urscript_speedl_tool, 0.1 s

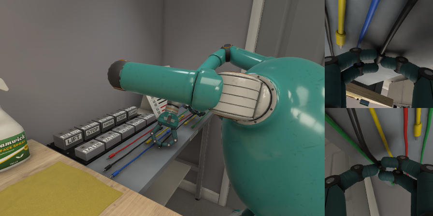R 207 367 974, 21 86 47, -62 -26 74, 1, tips 0 -10 129, 12 11 131, -12 6 130. L 5 405 672, -27 87 -42, 96 25 -12, 3, tips 0 11 129, 12 -10 130, -12 -7 129. Base. Camera 1262, 1 33 94, 100 -3 0

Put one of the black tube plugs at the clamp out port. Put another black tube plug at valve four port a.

speedl(in_tool([0.000, 0.000, 0.000, 0.00, 0.00, 0.00]), a=5) # right
rq_move(255) # right
set_thumb([0.000, 0.000, 0.000]) # right
set_index([0.000, 0.000, 0.000]) # right
set_middle([0.000, 0.000, 0.000]) # right
speedl(in_tool([-0.031, -0.018, -0.077, 0.00, 0.00, 0.00]), a=5) # left
rq_move(255) # left
set_thumb([0.000, 0.036, 0.026]) # left
set_index([0.000, -0.035, 0.016]) # left
set_middle([0.000, -0.019, 0.010]) # left
set_base([0.000, 0.000, 0.00])
